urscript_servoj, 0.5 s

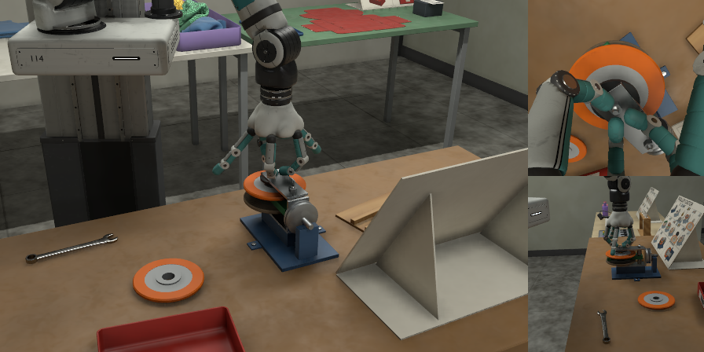R joints -58 41 106 0 33 35, 333 438 119, 0 0 -100, 92 39 0, 18, tips 0 -17 133, 112 -37 129, 10 13 133, -10 14 133, -109 -35 133. Torso joints 861. Camera 1439 381 664, -89 3 -45, 3 100 1
servoj([-1.0105, 0.7109, 1.8555, 0.0060, 0.5708, 0.6068])
rq_move(226)
set_thumb([0.000, -0.017, 0.133])
set_index([0.112, -0.037, 0.129])
set_middle([0.010, 0.013, 0.133])
set_ring([-0.010, 0.014, 0.133])
set_little([-0.109, -0.035, 0.133])
set_torso([0.861])

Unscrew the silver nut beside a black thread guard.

servoj([-1.0116, 0.7105, 1.8564, 0.0053, 0.5712, 1.0892])
set_index([0.112, -0.037, 0.130])
set_middle([0.011, 0.013, 0.133])
set_little([-0.112, -0.036, 0.129])
